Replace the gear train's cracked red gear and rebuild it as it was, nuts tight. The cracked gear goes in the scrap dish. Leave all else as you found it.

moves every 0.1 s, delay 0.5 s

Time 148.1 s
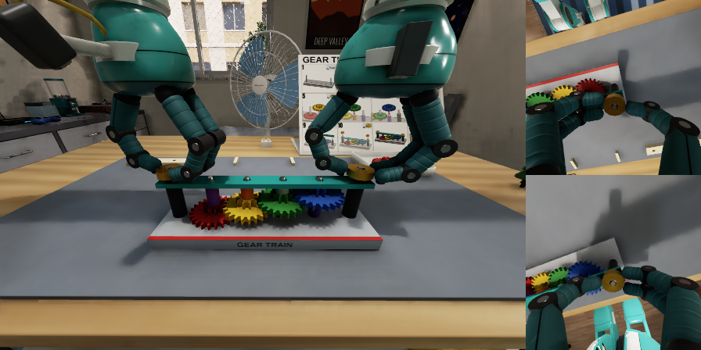C525 R529524298500600500596500471025t500476630i512517631m488518631e602450290 L474523298500600500404500529027t500526629i512482631m488482631e400472291 E500526

Rt500509497i500494498m500496497 Lt500493498i500502498m500502498
Rt500511496i500492497m500494496 Lt500491497i500504497m500505498
R500500500500509500500t500511495i500491496m500492496 L499500500500509500500t500488495i500509495m500509496
R500499500500532500500t500513494i500489495m500490495e499495500 L499501500500532500500t500485493i500513493m500513494e498496500
R499499500500551500500i500488494 L499501500500551500500m500513493
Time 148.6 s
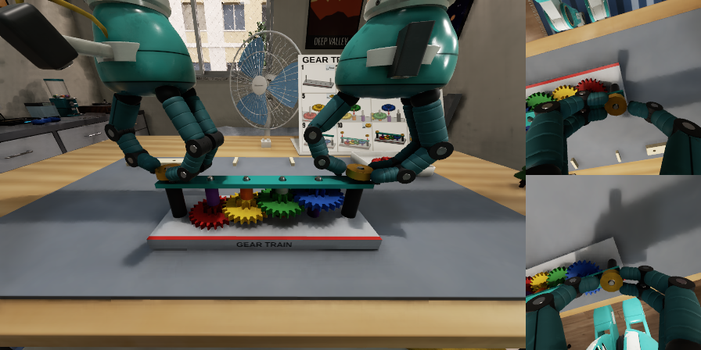C525 R530524297500600500596500471024t500474630i512516631m488514631e602450290 L474523298500600500404500529024t500527629i512486631m488485631e400472291 E500526

R499499499500558500500t500515493i500486494m500488494 L499501500500558500500t500485493i500515492m500515493
R500499499500559500500t500516492i500486493m500487493e500496499 L499501500500559500500
R499499499500560500500 L499501500500560500500
R499499500500560500500i500486493 L498501500500560500500
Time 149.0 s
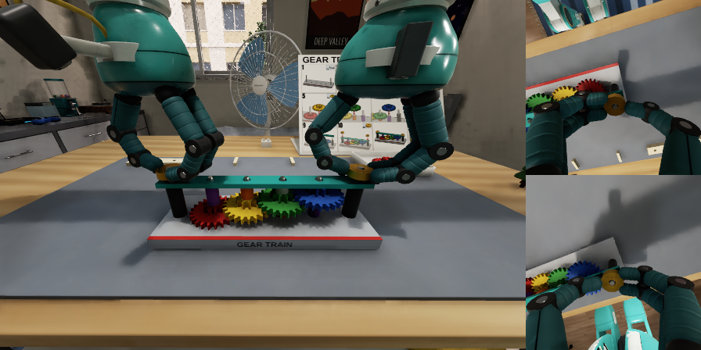C525 R529524297500600500592500460019t500478629i512515630m488514630e602450290 L474523297500600500408500540020t500522629i512485631m488485630e399472291 E500526

R499499500500559500500m500488493e499495500 L498501501500560500500
R499499500500559500500 L499501501500560500500
R499499500499560500500 L499501501500559500500
R500499500499560500500e499498500 L500501501500559500500
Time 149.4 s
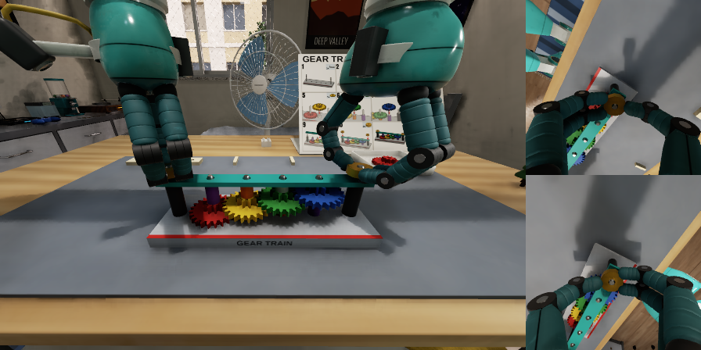C525 R529524297500600500530500405018t500478629i512514631m488513631e602449290 L473523297500600500470500595020t500522629i512485631m488485631e399471291 E500526

R500499500500559500500 L501501502500560500500e501497501
R500499500500560500500 L501501501500560500500
R500499500500560500500 L501501501501559500500
R500499501500559500500e498496500 L502501501500560499500
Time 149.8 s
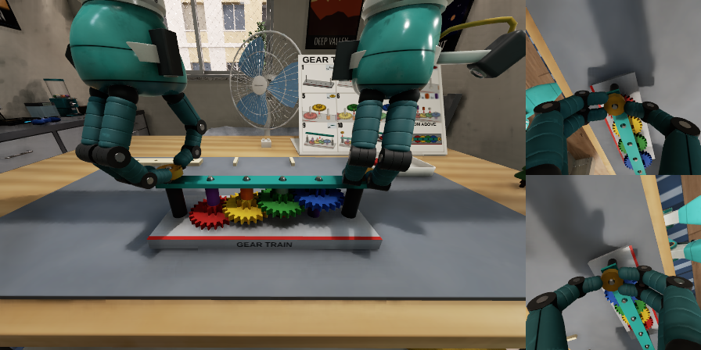C525 R529524297500600500445500416018t500478630i512514631m488513631e601448290 L473523297500600500555500583020t500522629i512485631m488485631e399471290 E500526

R500499500500559500500 L502501501500560499500
R500499500500560500500 L502500500500560500500e501498501
R501499500500560500500 L502500500500560500500
R501499500501559500500 L502500500500560499500
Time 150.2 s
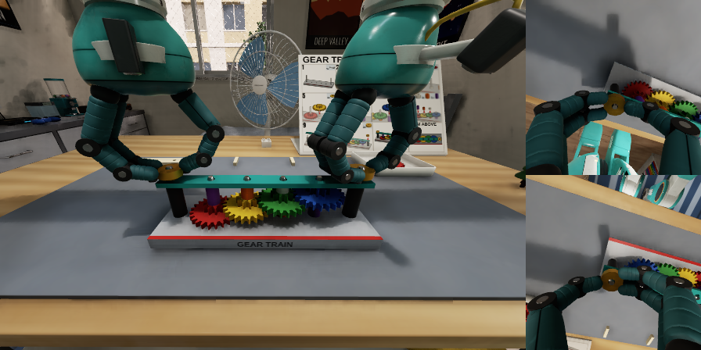C525 R529524298500600500400500490018t500478630i512514631m488513631e601447290 L473523298500600500599500511020t500522629i512485631m488485631e399470291 E500526

R501499500501559500500e499496499 L503501499500559499500
R501499499500560500500 L502501498500560500500
R501499499500560500500e499494499 L502501498500560500500e501498501
R501499499500559500500 L502501498500560500500
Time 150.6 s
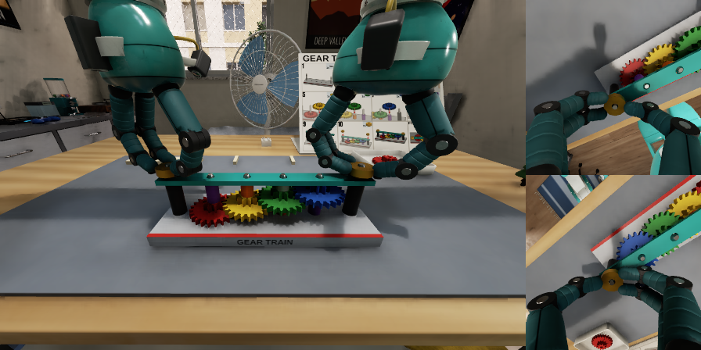C525 R529524298500600499429501571018t500478630i512514631m488513631e600445290 L473523298499600500571500429020t500522629i512486632m488485631e399469291 E500526

R500499499500559500500 L501501497499560500500
R500499499500560500500e499494500 L501501497499560500500
R500499500500560500500 L500500497499560500500
R500498500500550500500t500510495i500491495m500493496 L500500497500550500500t500491496i500509495m500510495
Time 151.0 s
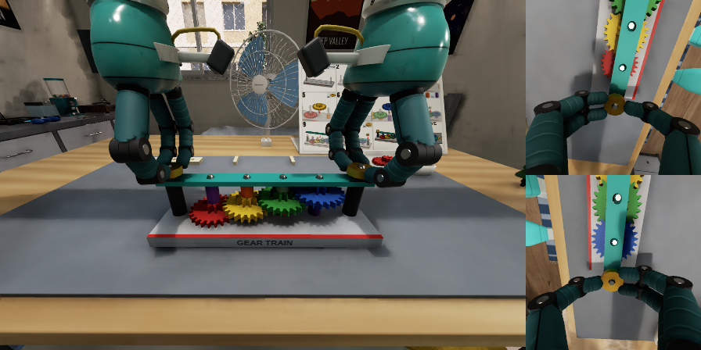C525 R529523298500600500510500599018t500478630i512514631m488513631e600443289 L473523298500600500490500400020t500522629i512486631m488485631e399469291 E500526

R500498501500528500500t500502499i500498499m500499499 L500500498500528500500t500498499i500502499m500502499
R500497501500500500500t500499500i500501500m500501500 L500499498499500500500t500501500i500499500m500499500
R500497501500469500500t500498500i500502500m500502500 L499498499499469500500t500503500i500497500m500497500
R500497501500448500500t500497499i500503499m500503499e500500500 L500498500500449500500t500504500i500496500m500497500e499496500
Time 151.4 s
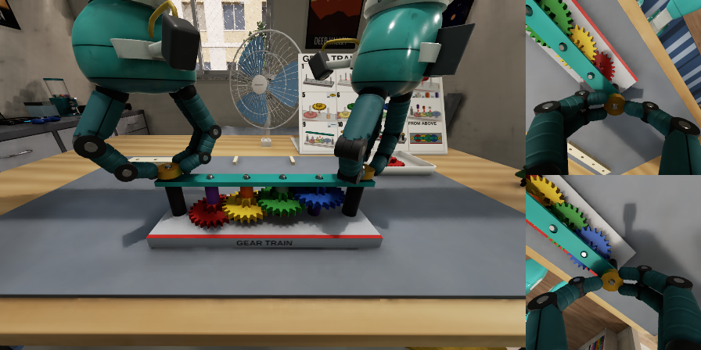C525 R530524298500600500583500555018t500478630i512514631m488513631e600441289 L473523298500600500417500445020t500522629i512486632m488485631e399469291 E500526

R500498501500441500500t500494500i500507499m500508499 L499499500500441500500t500506500i500491500m500493499
R499500500500441500500t500493500i500511499m500514499 L499500500500440500500t500505500i500488499m500491499
R499501500500441500500t500498500i500508500m500510500e501503501 L500500501500441500500t500502500i500492499
R499501500500440500500 L500500501500441500500
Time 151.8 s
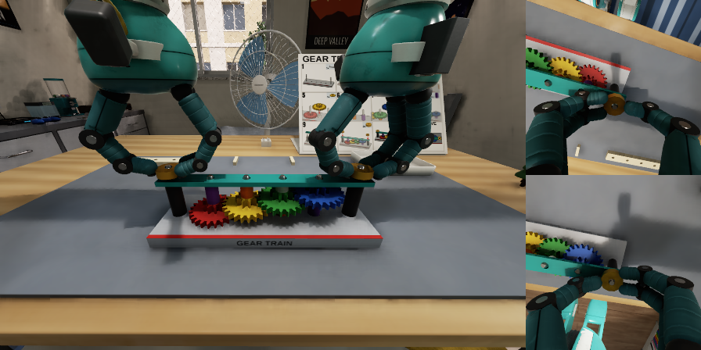C525 R530523298500600500594501533021t500477630i512516632m488514632e600442289 L474523298500600500406500467021t500522629i512485632m488483632e399470291 E500526

R499500500500441500500m500501500 L500501500500441500500
R499501500500441500500e501503501 L499502499500440500500
R499500500500440500500 L500500500500440500500
R500500499500440500500 L500500500500441500500
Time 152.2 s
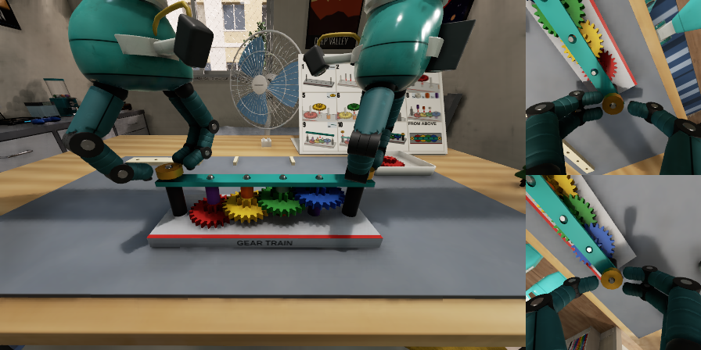C525 R529523298500600500536500593036t500471630i512524630m488524631e601443289 L473522298500600500464500407035t500528629i512475631m488476631e399469291 E500526

R500500499500441500500e501502500 L500500500500441500500e500497500
R500500500500441500500 L500500499500440501500
R499500499500440500500 L499499499500440501500
R500500499500440500500e501501500 L499500499500441500500
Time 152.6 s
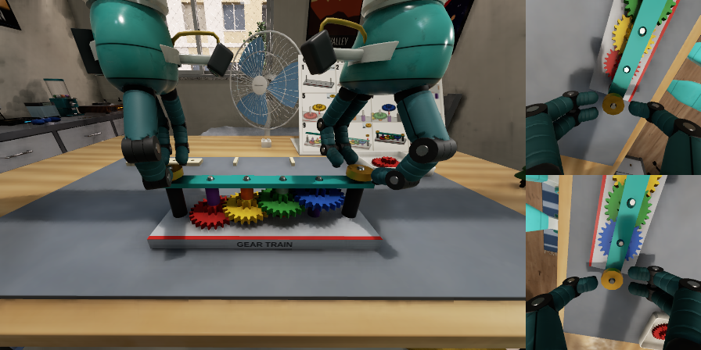C525 R529523298500600500451500587037t500472630i512526631m488527631e600445289 L473523298500600500550500413038t500528629i512473631m488473631e399470291 E500526

R500500499500441500500 L500500500500441500500
R500500499500441500500 L501501499500440500500
R500501499500440500500 L501501499500440500500
R500500499500441500500e501501500 L500500500500441500500e500498500
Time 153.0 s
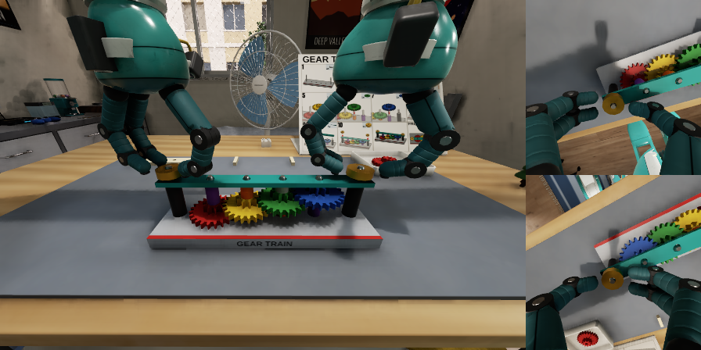C525 R529523298500600500401500517037t500472630i512526631m488527631e601446290 L473523297500600500599500484038t500528629i512473631m488473631e399469291 E500526

R500500500500441500500 L500500500500441500500
R500500500500441500500 L500500500500441500500
R501500500500440500500e500503500 L500500500500441500500
R501500500500440500500 L501499500500441500500
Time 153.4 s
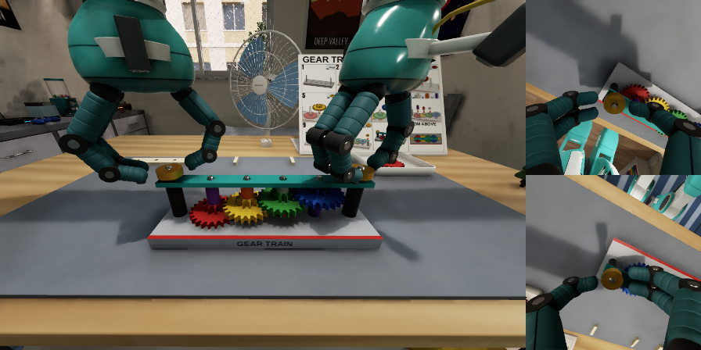C525 R529523297500600500425500434037t500472630i512526631m488527631e601448290 L473523297500600500575500566038t500528629i512473631m488473631e399470291 E500526

R501500501500441500500e502499499 L501500500500440500500
R501500501500441500500t500505500i500495500m500495500 L501500501500440500500t500493500i500505500m500505500
R500500501500441500500 L501500501500441500500
R500502501500450500500t500505500i500495500m500495500 L500501501499450500500i500505500m500505500
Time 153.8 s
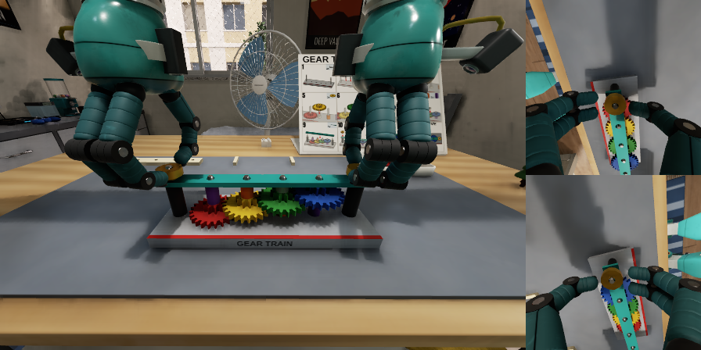C525 R529523297500600500503500400037t500472630i512526631m488527631e602449290 L473523297500600500497500600038t500528629i512473631m488473631e399470291 E500526

R500501501500472500500t500503500i500495500m500495500 L500502501500472500500t500502500i500505500m500505500
R500500500500491500500t500502500i500495500m500495500 Li500505500m500505500e501498501
R500500499t500502500i500495500m500495500e499497500 L501501499i500505500m500505500
Rt500503500i500495500m500495500 Li500505500m500505500
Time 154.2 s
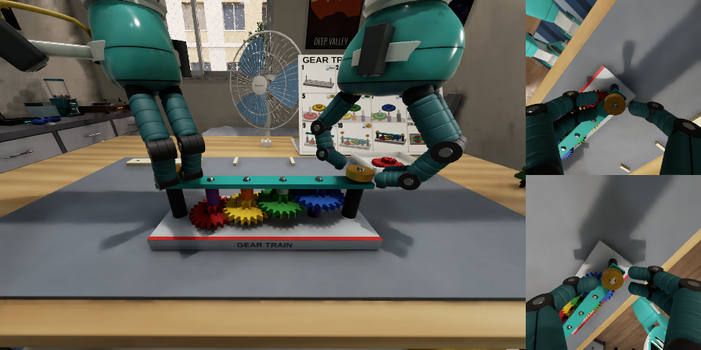C525 R529523297500600500579500439033t500474630i512524631m488525631e602450290 L473523297500600500420500561033t500525629i512475631m488475631e399471291 E500526

Rt500499500i500501500m500495500 Lt500501500i500505500m500505500
Ri500501499m500495500 Li500505500m500505500
Rt500505497i500495498m500497498 Li500501500m500505500
Rt500511495i500491496m500494496 Lt500496499i500501499m500501499
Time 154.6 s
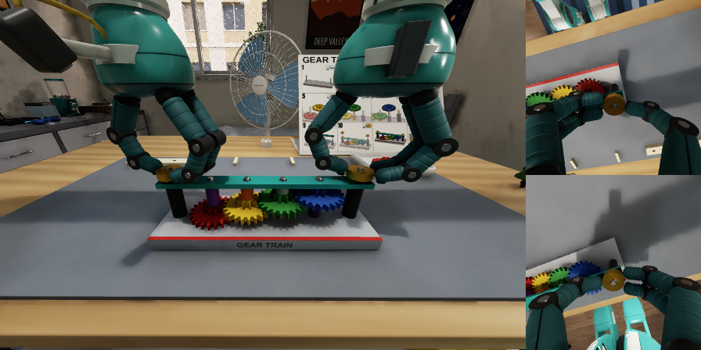C525 R529523298500600500596500471024t500478630i512518631m488519631e602450290 L473523298500600500404500529027t500525629i512481631m488481631e399471291 E500526

R500500500500502500500t500509496i500493498m500496497 L499500500499501500500t500491497i500505497m500504497
R500500500500518500500t500508496i500493497m500494496 L498500500499519500500t500486495i500509495m500508495
R500500499500539500500t500510495i500492496m500493496 L499500500500542500500t500484493i500513493m500512493
R499500499500550500500i500491496m500492496 L499500500501555500500
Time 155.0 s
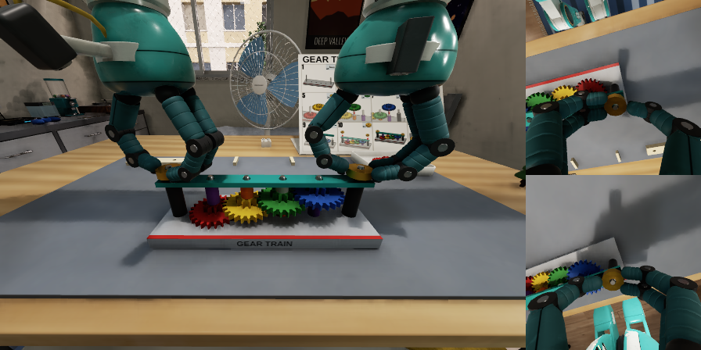C525 R529523298500600500596500471022t500477630i512518631m488515631e602450290 L474523297500600500404500529023t500526629i512486631m488486631e399471291 E500526

R499500499500553500500t500511494m500492495e499496500 L499500500500558500500t500485492i500515492m500515492
R499500499500554500500t500513494i500489495m500490495 L499500500500557500500
R499500499500554500500t500514492i500488494m500489493 L499500500500557500500e499496500
R499500500500554500500t500515492i500487494 L499500500501558500500
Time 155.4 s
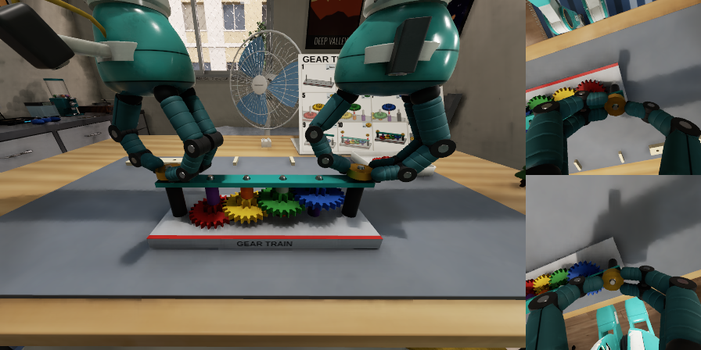C525 R529523297500600500584500445020t500479629i512517630m488515631e602450290 L474523297500600500417500556019t500522629i512485631m488485631e399471291 E500526

R499500500500554500500e499496500 L500500501501558500500
R500500500500553500500 L500500501500558500500
R500500501500553500500 L499500501500558500500
R500500501500554500500e499497500 L500500501500558500500
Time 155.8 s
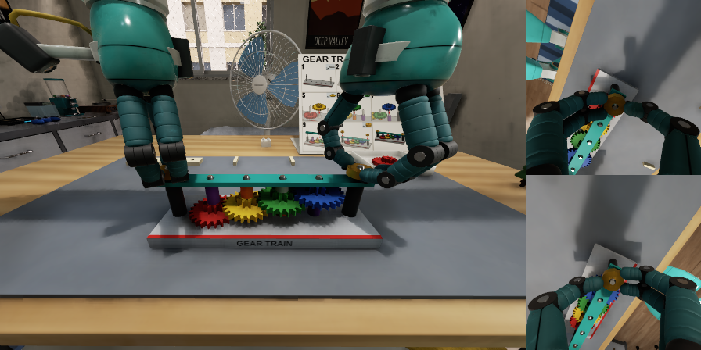C525 R529523297500600500529500404020t500479629i512517630m488515631e602449290 L473523297500600500477500597019t500521629i512485631m488485631e399470291 E500526

R500500501500554500500 L500500501500558500500
R501500501500554500500 L500500501500558500500e501497500
R501500501500554500500 L501500501500558499500
R501500501501554500500 L501500501500558499500
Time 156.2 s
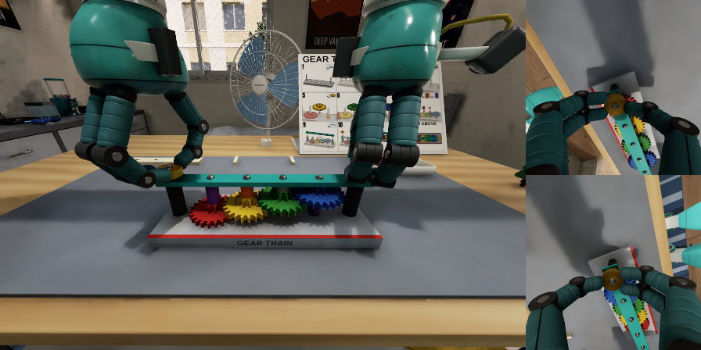C525 R529523298500600500452500412020t500479629i512517630m488515631e601448290 L473523297500600500559500580019t500521629i512485631m488485631e399470291 E500526

R500500501500553500500e500495499 L501500501500557500500
R501500501500553500500 L501500500500550500500
R501500501500553500500t500513492 L502500500500541500500t500486493m500514492
R501500501500548500500 L502500500500537500500
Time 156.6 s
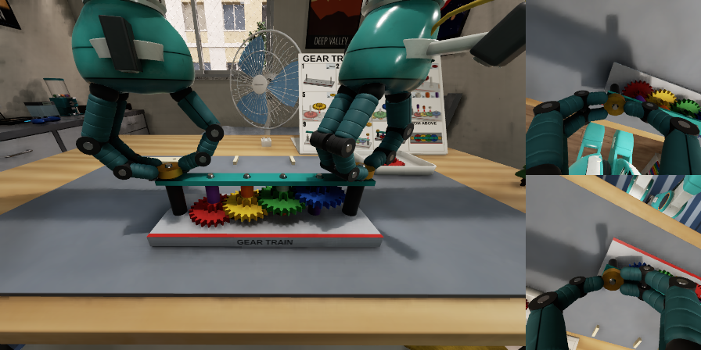C525 R529523298500600500404500473019t500480630i512517631m488516631e601447290 L473523298499600500600501507019t500521629i512485631m488486631e399469291 E500526

R501500501500541500500t500514492i500487493m500488493 L501499500500536500500t500485492m500515491
R501500501500536500500e498497500 L501499500499535499500
R501500500500535500500 L501499499499534499500i500516491e498498500
R501500500500535500500 L501499499500524500500
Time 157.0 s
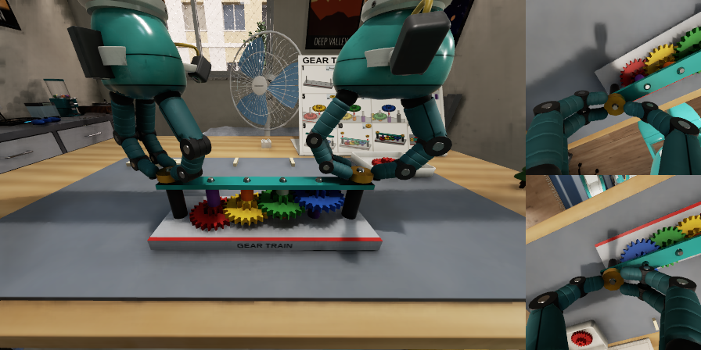C525 R529524298500600500413500550019t500480630i512517631m488516631e601446289 L473524298500600500576500435019t500521629i512485631m488486632e399470290 E500526

R501500500500534500500
R500500500500524499500 L501499499500503500500
hold
R500500500500503500500
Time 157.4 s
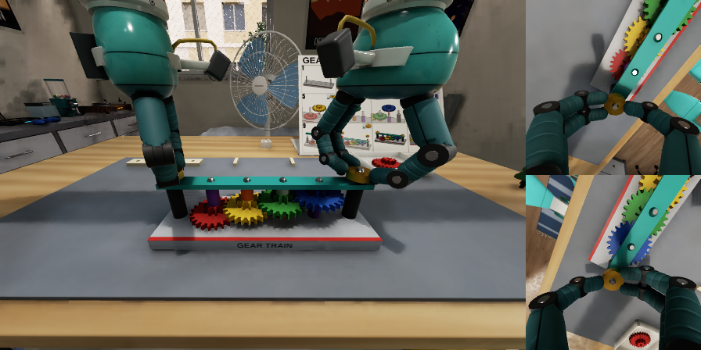C525 R529523298500600500457500590019t500479630i512517631m488515631e601444289 L473523298500600500534500406019t500521629i512485632m488486631e399469291 E500526

hold
hold
R500500500500514500500
R500500500500525500500t500517490i500485491m500486492
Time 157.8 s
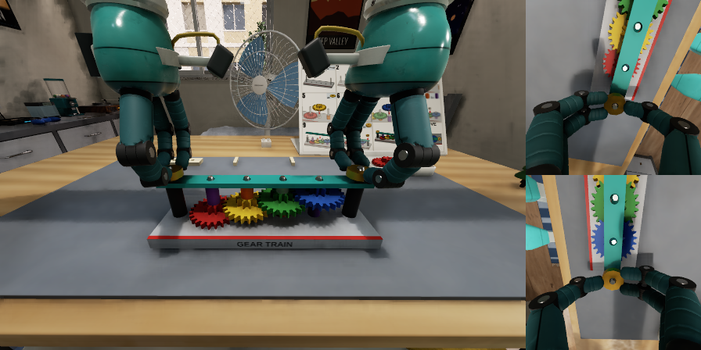C525 R529523298500600500495500600019t500479630i512516631m488515631e601444289 L473523298500600500519500402019t500521629i512485632m488486632e399469291 E500526

R500500500500520500500i500484491
Rt500518489m500486491
hold
hold
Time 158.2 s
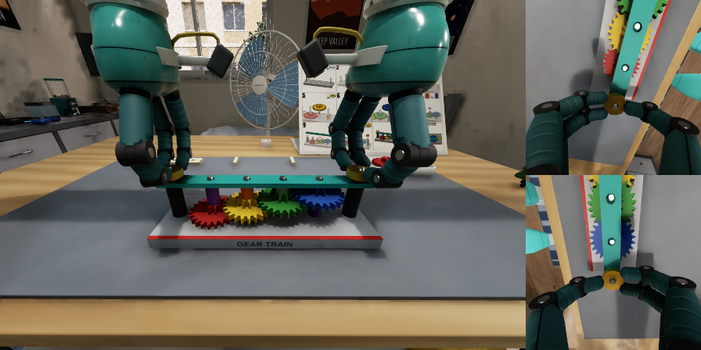C525 R529523298500600500498500600019t500479630i512516631m488515631e601444289 L473523298500600500519500402019t500521629i512485632m488486632e399469291 E500526

Rt500509495i500491496m500492496 Lt500492497i500509496m500508496
Rt500499500i500499500m500499500 Lt500499500i500501500m500501500
Rt500498500i500501500m500501500 Lt500502500i500499500m500498500
Rt500497500i500503500m500503500 Lt500503500i500497500m500497500
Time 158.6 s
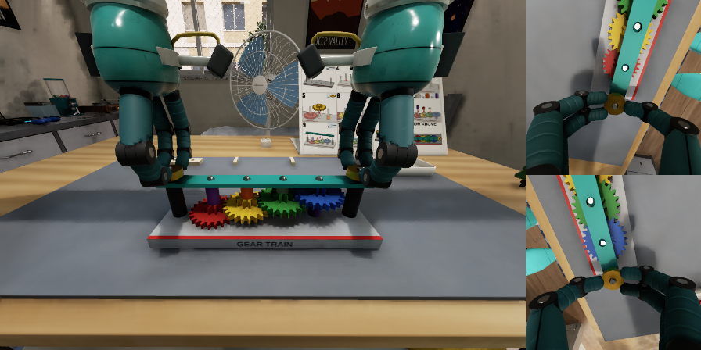C525 R529523298500600500520500598020t500479630i512516631m488515631e601444289 L473523298500600500519500402019t500521629i512485632m488486632e399469291 E500526

Rt500497500i500505500m500505500 Lt500504499i500496499m500496499
R500500500t500493500i500509500m500510500 Lt500507500i500490499m500489499
Rt500492500i500509500m500510500 Lt500507501i500489499m500486498
Rt500496500 Lt500503500i500492499m500490499
Lm500496499
hold
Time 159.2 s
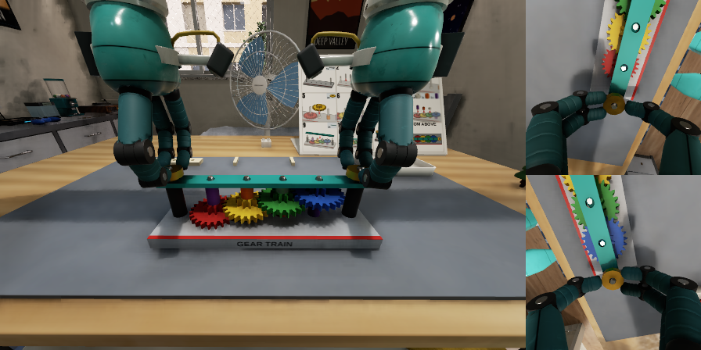C525 R529523298500600500521500598025t500476630i512519631m488518631e601444289 L473523298500600500519500402025t500524629i512482632m488483632e399469291 E500526

Rt500501500 Lm500501500
hold
hold
hold
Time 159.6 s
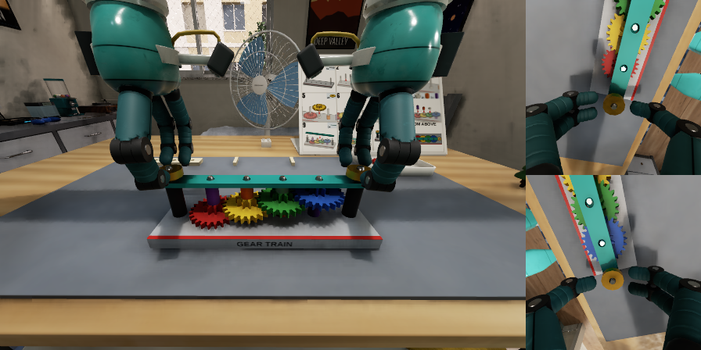C525 R529523298500600500521500598040t500470630i512528631m488528631e601444289 L473523298500600500519500402040t500529629i512472631m488471630e399469291 E500526

R500498500 L500498500
R499494500 L500494500
R500486501 L500487500
R500477501e502486495 L500479499
R503470499e504482491 L498473498e499491500
R507467496e508482487 L493469496e496483497
R513467491e515484482 L486467492e487477491
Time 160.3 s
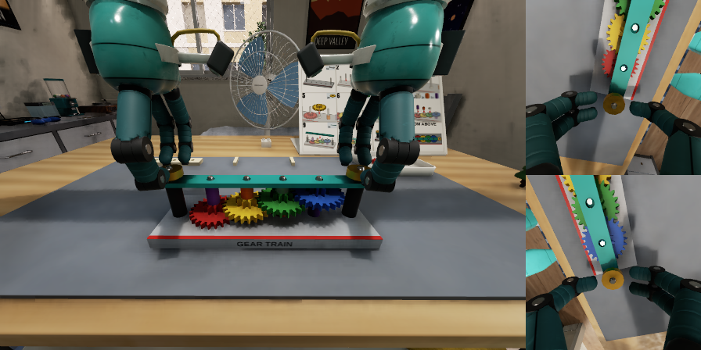C525 R529522298500600500521500598040t500471630i512528631m488528631e601444289 L473522298500600500519500402040t500529629i512472631m488472630e399468291 E500526

R521464486 L479463488
R525469484 L477468485
R524475486 L478474487
R519481491 L482481491
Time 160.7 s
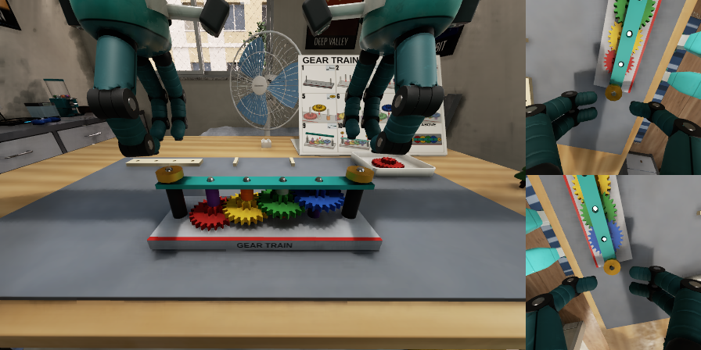C525 R531508297500600500521500598040t500471630i512528631m488528631e603437285 L471509297500600500519500402040t500529629i512472631m488472630e398463290 E500526

R512487495 L489487494
R506493497 L495493497
hold
hold
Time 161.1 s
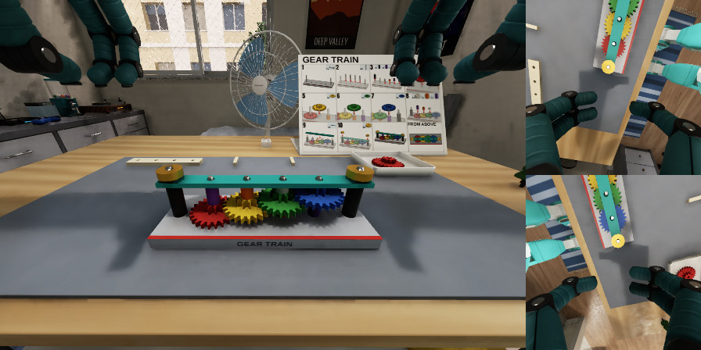C525 R540497291500600501521500598040t500471630i512528631m488528631e613432274 L463497292500600501519500402040t500529629i512472631m488472630e390454283 E500526

hold
hold
hold
hold
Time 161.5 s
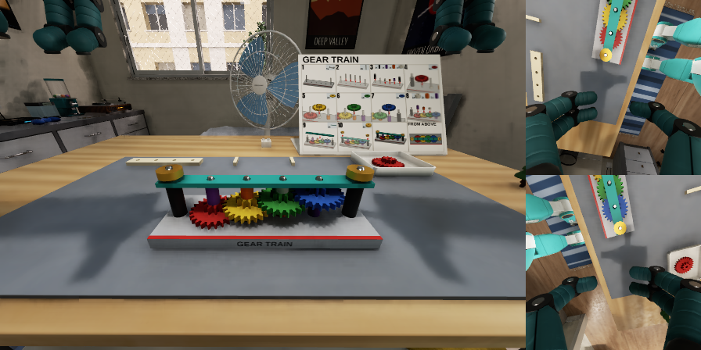C525 R544493290500600500521500598040t500471630i512528631m488528631e616431270 L459494290500600500519500402040t500529629i512472631m488472630e387452280 E500526

hold
hold
hold
hold
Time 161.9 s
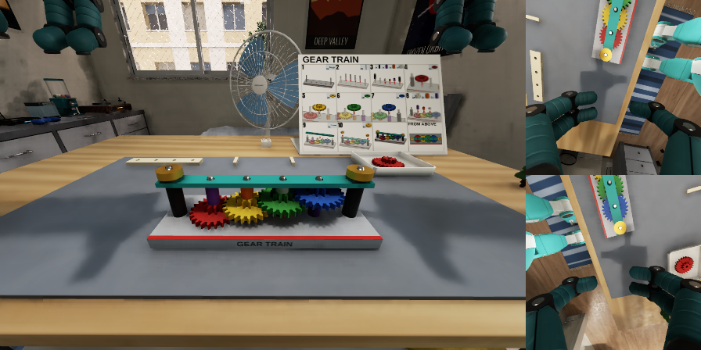C525 R544493290500600500521500598040t500471630i512528631m488528631e616431270 L460494290500600500519500402040t500529629i512472631m488472630e387452281 E500526

hold
hold
hold
hold
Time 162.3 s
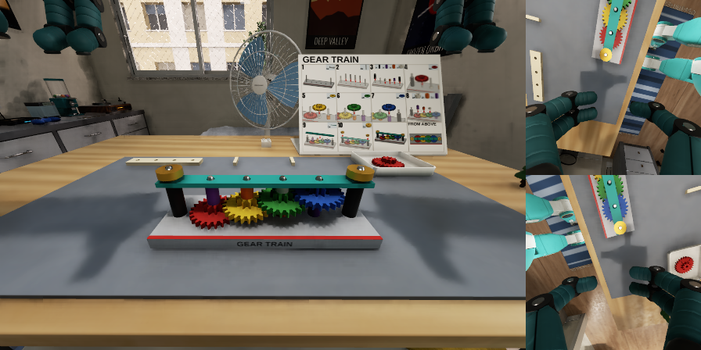C525 R544493290500600500521500598040t500471630i512528631m488528631e616431270 L460494290500600500519500402040t500529629i512472631m488472630e387452281 E500526

done
